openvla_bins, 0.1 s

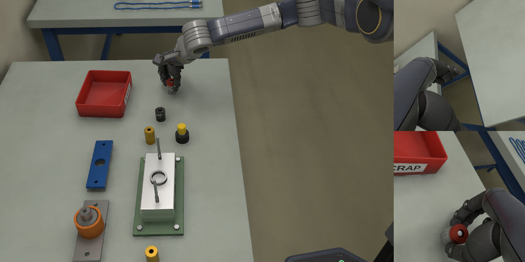R -77 -142 1160, 1 70 71, -60 -56 56, 23, tips 15 25 125, 24 63 126, 7 63 126, -10 40 66, -21 39 60. L 118 283 400, 1 70 71, 98 -13 12, 96, tips 15 12 123, 21 -106 124, 4 -106 125, -13 -107 122, -28 -104 102. Base. Camera 760, -1 -70 -71

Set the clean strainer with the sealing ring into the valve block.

128 128 128 128 128 128 18 128 134 126 128 125 127 127 125 127 128 128 127 128 128 127 128 128 128 128 128 128 255 128 128 128 128 128 128 128 128 128 128 128 128 128 128 128 128 128 128
